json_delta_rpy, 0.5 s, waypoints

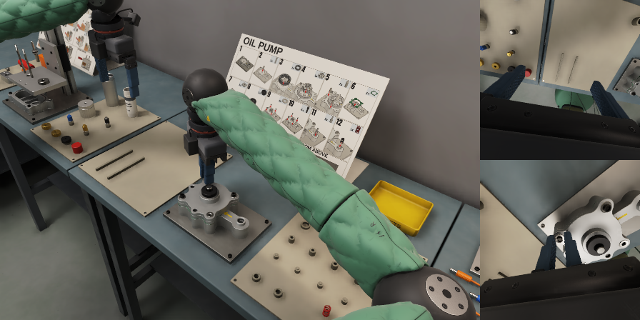R 703 75 851, -1 1 -100, -41 -91 0, 15. L 699 361 983, -1 0 -100, 0 -100 0, 110. Base. Camera 251 -380 1388, 62 50 -61, 64 -77 3

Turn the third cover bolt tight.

{"right": {"position": {"x": -0.3, "y": -0.1, "z": 0.3}, "rotation": {"roll": 0.1, "pitch": 0.0, "yaw": 36.4}}, "left": {"position": {"x": 0.1, "y": 0.0, "z": -0.1}}, "base": {"forward": 0.1, "left": 0.0, "turn_left": 0.0}}
